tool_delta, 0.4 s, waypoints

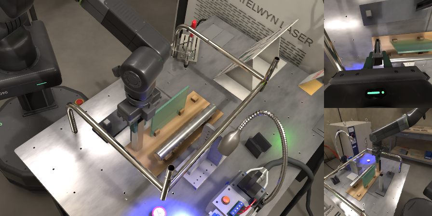R -5 745 486, 0 100 0, 69 0 72, 25. Camera 888, 7 80 59, 100 -8 0

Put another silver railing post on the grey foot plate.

R500500459500500520477
